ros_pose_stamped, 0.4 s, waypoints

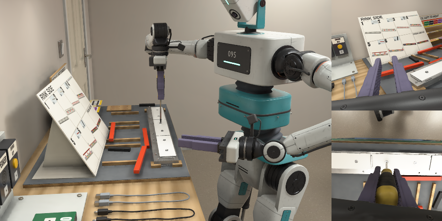R 332 -221 157, 0 1 -100, 47 88 1, 29. L 465 213 130, 69 -72 0, -72 -69 0, 24. Base. Camera 972 1128 531, -42 -86 -28, -90 44 -1
right_pose: {position: {x: 0.3322, y: -0.2212, z: 0.1567}, orientation: {x: 0.243, y: 0.970, z: 0.004, w: 0.000}}
right_gripper: {position: 0.0287}
left_pose: {position: {x: 0.4655, y: 0.2126, z: 0.1300}, orientation: {x: 0.652, y: -0.277, z: 0.650, w: 0.276}}
left_gripper: {position: 0.0239}
base: {forward: 0.0000, left: 0.0000, turn_left: 0.000}

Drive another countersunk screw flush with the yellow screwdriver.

right_pose: {position: {x: 0.3321, y: -0.2248, z: 0.1565}, orientation: {x: -0.171, y: 0.985, z: 0.001, w: 0.000}}
right_gripper: {position: 0.0187}
left_pose: {position: {x: 0.4655, y: 0.2127, z: 0.1299}, orientation: {x: 0.651, y: -0.277, z: 0.650, w: 0.276}}
base: {forward: 0.0000, left: 0.0001, turn_left: 0.000}
